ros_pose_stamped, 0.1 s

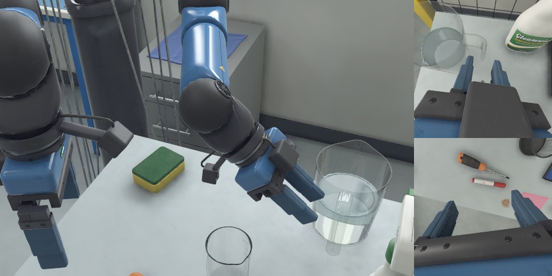R 683 -215 1144, 0 0 -100, 95 -31 0, 94. L 696 133 1035, 46 56 -69, 70 -71 -11, 34. Camera 1092 -190 1568, -72 29 -63, 38 92 -2
right_pose: {position: {x: 0.6830, y: -0.2154, z: 1.1438}, orientation: {x: -0.808, y: -0.589, z: 0.000, w: 0.000}}
right_gripper: {position: 0.0940}
left_pose: {position: {x: 0.6957, y: 0.1327, z: 1.0354}, orientation: {x: -0.858, y: -0.329, z: -0.342, w: 0.197}}
left_gripper: {position: 0.0341}

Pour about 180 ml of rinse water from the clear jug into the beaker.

left_pose: {position: {x: 0.6968, y: 0.1345, z: 1.0330}, orientation: {x: -0.858, y: -0.330, z: -0.342, w: 0.196}}
left_gripper: {position: 0.0301}
